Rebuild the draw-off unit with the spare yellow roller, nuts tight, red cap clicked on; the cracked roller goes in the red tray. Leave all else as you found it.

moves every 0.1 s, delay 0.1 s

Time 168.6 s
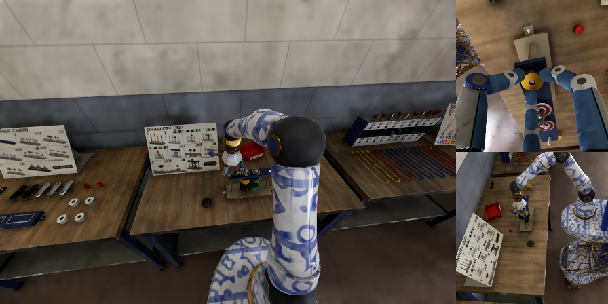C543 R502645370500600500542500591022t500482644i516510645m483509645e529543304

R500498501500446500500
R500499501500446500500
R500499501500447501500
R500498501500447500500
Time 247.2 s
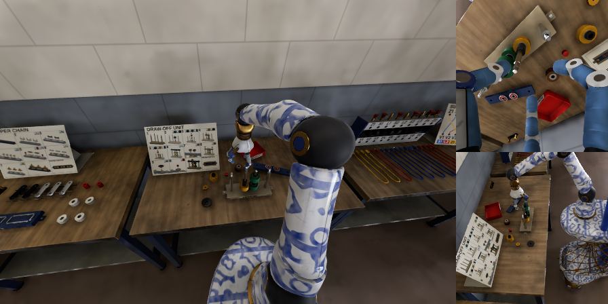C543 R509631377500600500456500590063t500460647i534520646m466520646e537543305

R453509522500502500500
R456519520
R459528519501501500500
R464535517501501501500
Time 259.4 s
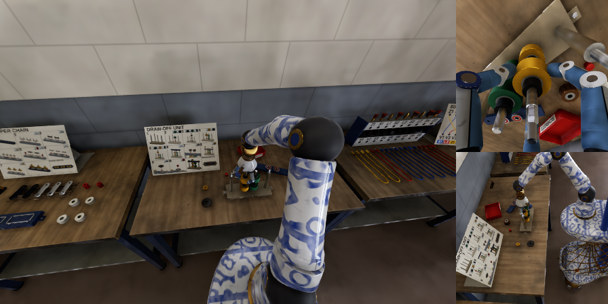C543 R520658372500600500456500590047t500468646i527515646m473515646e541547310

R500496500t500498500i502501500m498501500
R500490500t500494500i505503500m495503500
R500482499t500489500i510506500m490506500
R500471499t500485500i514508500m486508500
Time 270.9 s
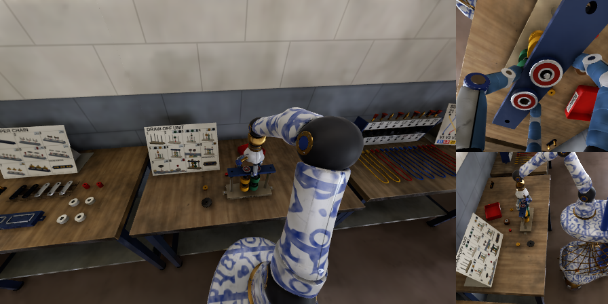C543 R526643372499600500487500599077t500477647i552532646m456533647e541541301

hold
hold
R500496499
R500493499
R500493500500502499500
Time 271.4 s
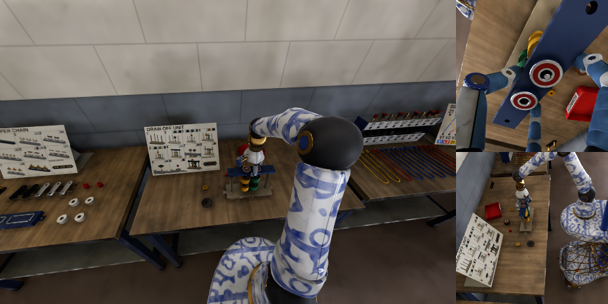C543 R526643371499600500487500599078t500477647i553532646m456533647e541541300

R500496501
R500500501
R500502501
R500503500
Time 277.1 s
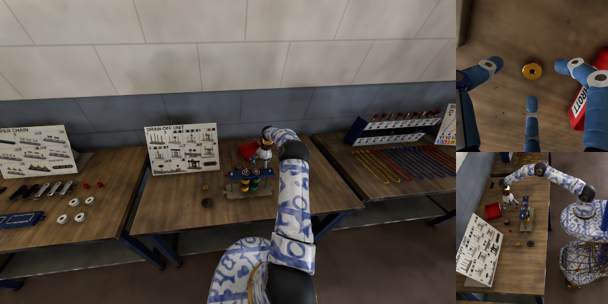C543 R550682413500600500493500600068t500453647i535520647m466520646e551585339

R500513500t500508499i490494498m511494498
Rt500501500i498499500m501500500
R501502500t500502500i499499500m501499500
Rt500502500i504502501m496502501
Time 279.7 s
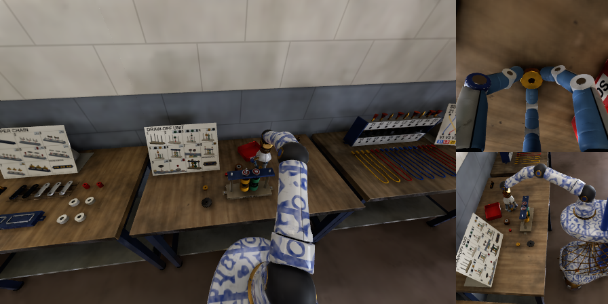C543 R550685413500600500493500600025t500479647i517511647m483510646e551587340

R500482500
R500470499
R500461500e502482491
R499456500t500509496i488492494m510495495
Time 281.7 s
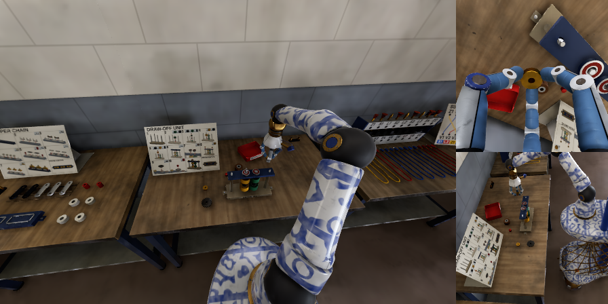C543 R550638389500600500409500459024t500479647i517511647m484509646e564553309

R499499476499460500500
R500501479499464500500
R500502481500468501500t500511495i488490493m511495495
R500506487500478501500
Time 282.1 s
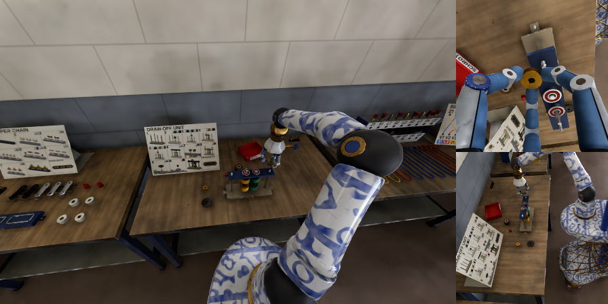C543 R550638379500600500445500417024t500479647i517511647m484509646e567550302

R500509493499488500500e508503498
R500507498499496500500t500509496i490490494m508496496
Rt500507497i491491495m506496497
R500500499500500500500
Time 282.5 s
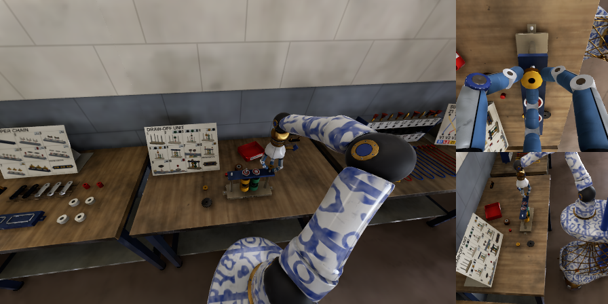C543 R550641376500600500459500409025t500479646i517511647m484510646e569551302

Rt500508497i491492495
Rm507497498
R500502500
R500504500
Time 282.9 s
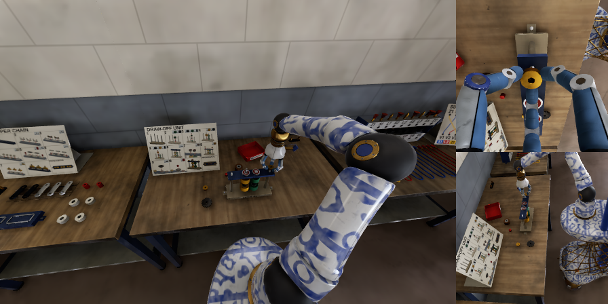C543 R550641376500600500459500409025t500478647i517511647m483510646e569551302

R500505500
R500505500
R500505500
R500505500
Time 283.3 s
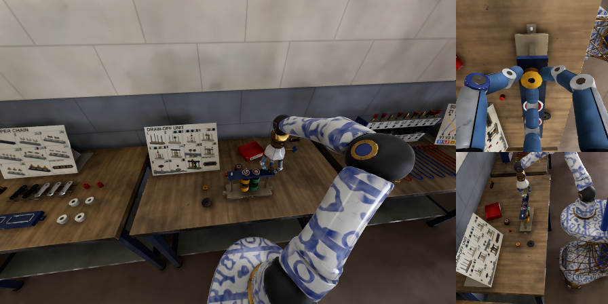C543 R550643376500600500459500409025t500478647i517511647m484510647e570551303

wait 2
Ri490492495m507495496
hold
Rt500510496i488491494m508494495
R500500501500504500500
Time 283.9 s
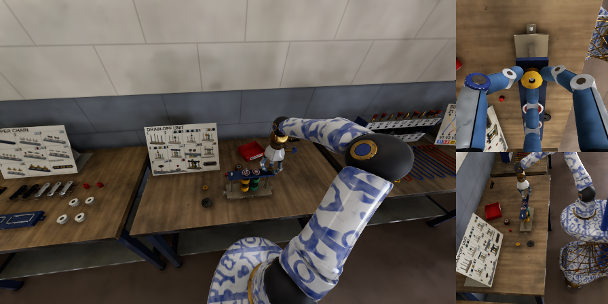C543 R550644376500600500459500409025t500478647i518511647m484510646e570552303

R501500501500509500500i487491494m509494496
R501500501500515500500
R501500501500522500500t500511495i485490492m510492494
R501500501500536500500t500512495i484489491m512491493
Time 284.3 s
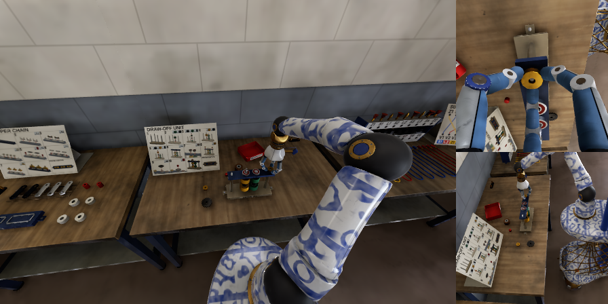C543 R550644376500600500445500417025t500479646i517511647m484511646e568551303

R501500501500548500500t500513494i482488490m514490492
R501500500500555500500
R501500500500555500500
R501500500500555499500m513490493
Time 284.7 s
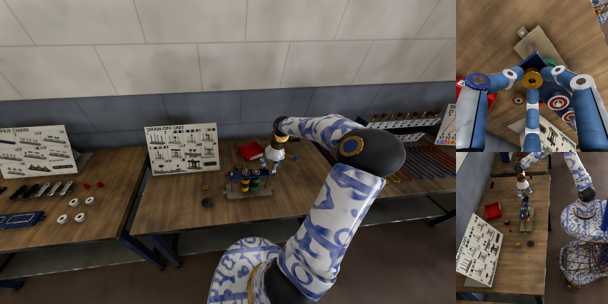C543 R550644376499600500404499471024t500479646i517511647m484510646e562548303

R500500500500556499500
R500499500500555500500
R500500500500555500500
R500500500500555500500e491498501
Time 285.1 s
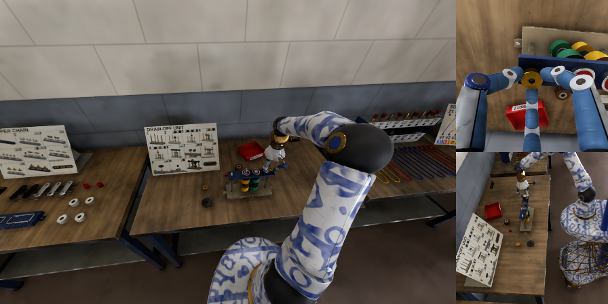C543 R550644376500600500413500549024t500479646i516511647m484510646e555546303

R500500500500556500500
R500500500500555500500
R500499500500554500500
R500500500500555500500
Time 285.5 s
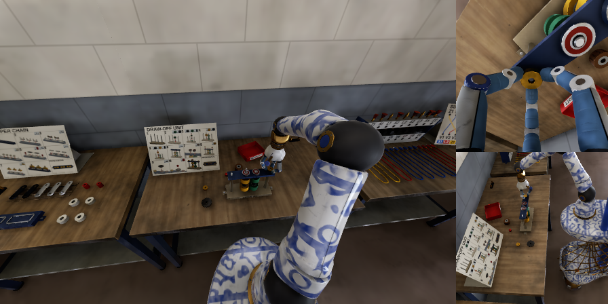C543 R551644376500600500476500597024t500479646i516511647m483509646e551545303

R499500500500555500500
R499500500500555500500
R499500500500555500500i485487491m515493493
R499499500500555500500
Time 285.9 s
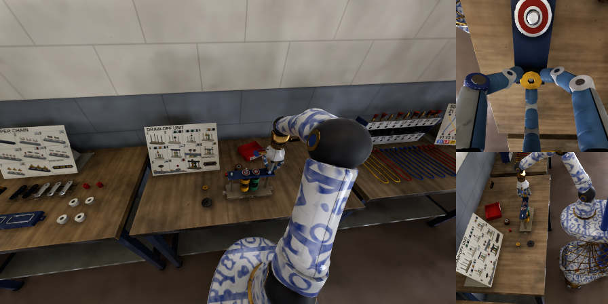C543 R551644376500600500554500584024t500479646i515512647m483509646e546544304

R499500500500555500500
R499500501500554500500
R499500501500555500500
R498500501500556500500t499514494i485487491m514490492e493500502
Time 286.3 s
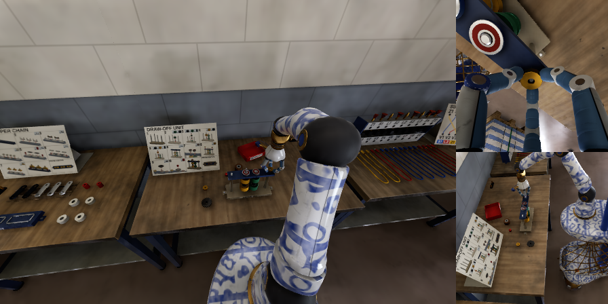C543 R551644376500600500598500520024t500479646i516511647m483511646e541544305

R498500501500555500500
R499500501500555500500
R499500501500554500500
R499500502500554500500
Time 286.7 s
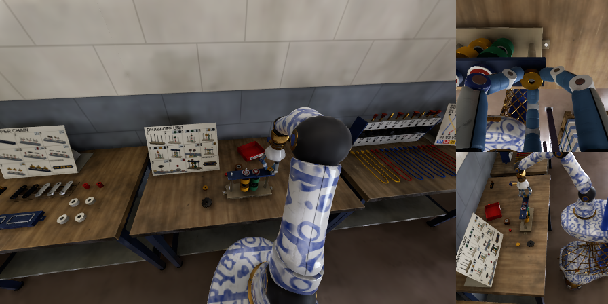C543 R551644376500600500582500442024t500479646i516511647m483511646e538544305

R499500502500551500500
R499500502500533499500
Rt499513494i484488490m514488492
R499500502500502500500
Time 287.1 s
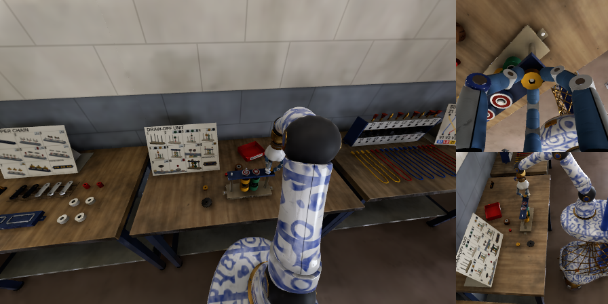C543 R551644376500600500536499407024t500480646i517511647m484512646e535544306

hold
R500500500
hold
hold
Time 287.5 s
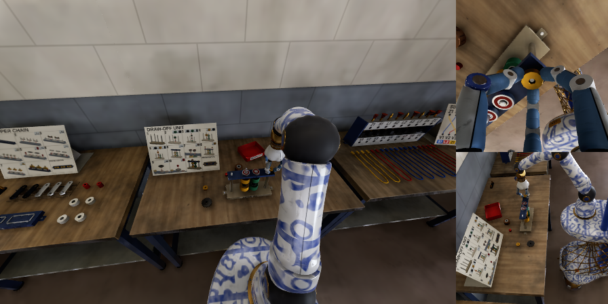C543 R551644376500600500535500406024t500479646i517510647m484511646e535544306

hold
R499500502500497500500t499511495i486491492m512489493
R499500502500496500500t500505498i494496497m505495497
R499500502500493500500t500499500i500499500m499500500
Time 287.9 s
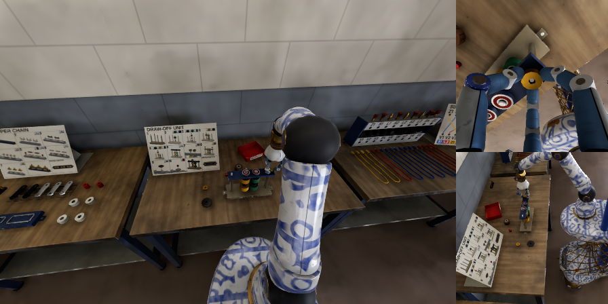C543 R551644376500600499538499407025t500480646i517511647m483511646e535544306

R500500502500488500500i501500500
R500500501501472500500t500498500i501499500m499501500
R500500500501456500500t500497500i502499500m499501500
R500500500500447500500t500495500i504501499m497502499
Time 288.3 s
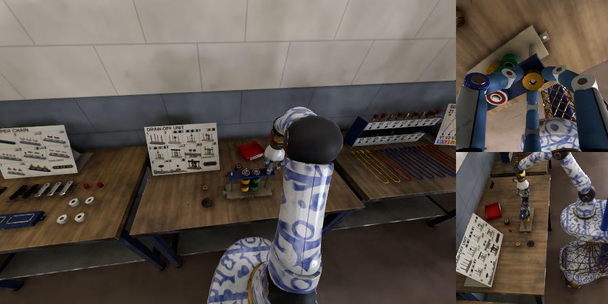C543 R551644376500600500570500429029t500477646i519512647m481513647e537544305

R500500500500446500500t500495500i507502499m495503499
R500500500500446500500i505502499m494502499
R501500500500446500500i503501500m497501500
R500500500500445500500
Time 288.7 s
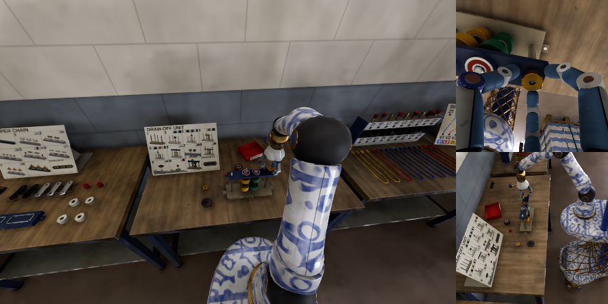C543 R551644377501600500600499500040t500473646i524514646m476515646e541544305

R500500500500446500500
R500500499500446500500m500499500
R500500500499446501500e513501499
R501500500499446500500
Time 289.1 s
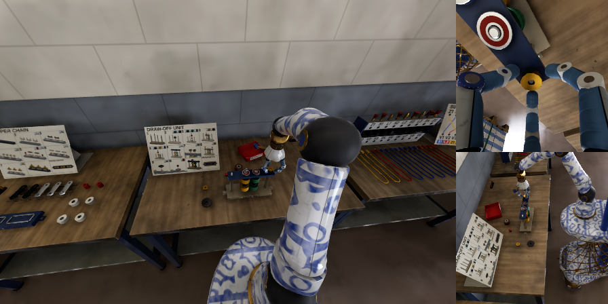C543 R550645376500600500569500572040t500473646i525514647m475514646e545544304

R501500500500447500500
R500499500500447500500
R500499500500445501500
R500500500500446501500
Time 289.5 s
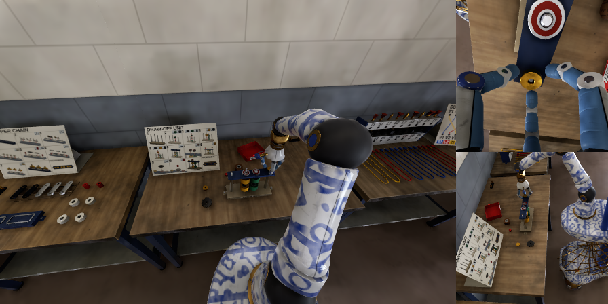C543 R551645376500600500498500600040t500473646i525514647m475514646e549544304

R500500500500446500500
R500500500500446500500e514503499
R500500500500445500500
R501500500500446500500
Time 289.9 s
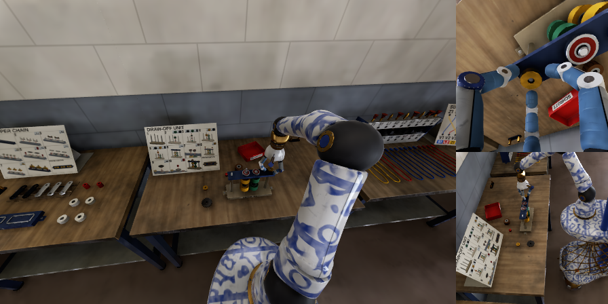C543 R551645377500600500427500568040t500473646i524514647m475514646e554545303

R500500500500446500500
R500500500500446500500
R500500500500446500500
R500500499500446500500e516506499
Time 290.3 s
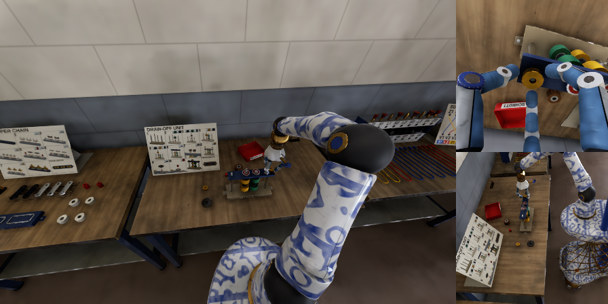C543 R551645377500600500400500495040t500473646i525514647m475514646e559547303

R500500499500446500500
R501500500500446500500
R500500500500446500500
R500500500500446500500
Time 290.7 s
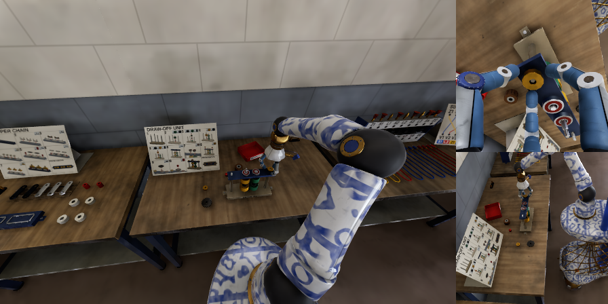C543 R551645376500600500434500425040t500473646i525514647m475514646e566550303

R500500500500450500500
R500500500500468500500
R500500500500488500500
hold
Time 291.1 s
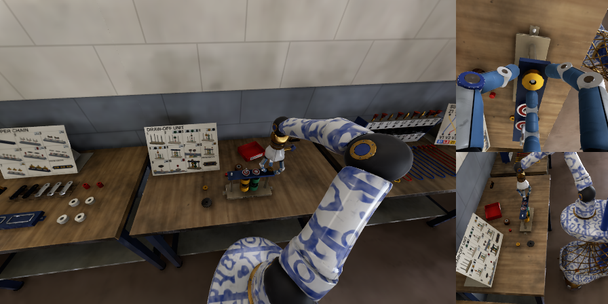C543 R551645376500600500476500403040t500473646i524514647m475514646e570552303

hold
R500500500500501500500t500504500i496498500m504498500
R500500500500502500500
R500500500500505500500i496498500
R500499500500507500500t500504500i496497500m504498500
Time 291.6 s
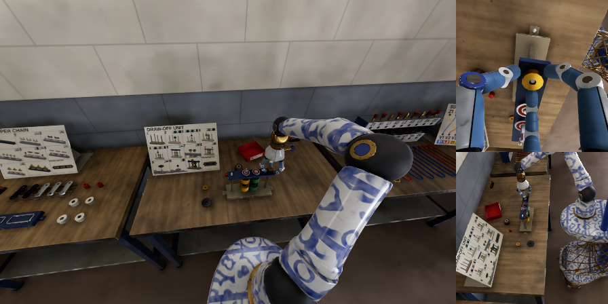C543 R551645376500600500474500403034t500476646i522513647m478512646e570552303

R500499500500511500500i496498500
R500500500500517500500t500503499i495497498m505497498
R500500500500531500500t500516493i479488488m521488489
R500500500500545500500t500523488i470483480m529483481
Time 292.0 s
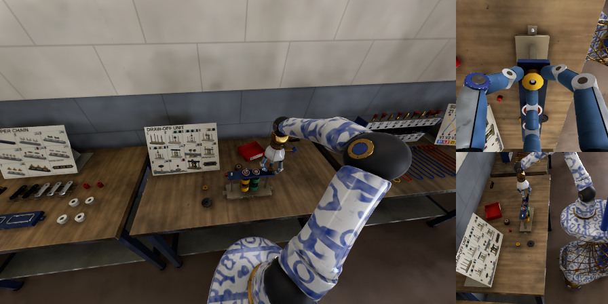C543 R551645376500600500454500411027t500479646i519510646m481511646e567550303

R500499500500552500500t500525486i467482476m532481477e488494500
R500499500500553500500t500526484i465482473m532480474
R500499500500553500500t500524486i467484476m530481477
R499499501500553500500t500522487i469485478m528482479
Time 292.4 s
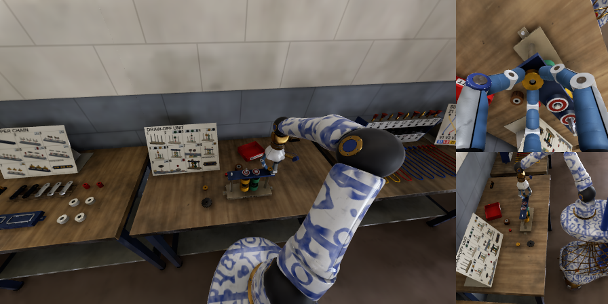C543 R551645376500600500406500467022t500482645i518508645m484511645e561548303

R499499501500554500500t500521488i469485479m527482480
R499499501500553500500i470486480
R499499501500553500500
R499499501500554500500
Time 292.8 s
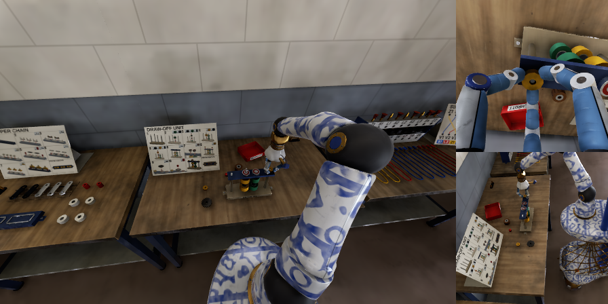C543 R551645376499600500410499543023t500481645i518508645m484510645e555546303

R499499501500554500500i469486479
R499499501500554500500
R500499501500553500500t500523487
R500499501500553500500
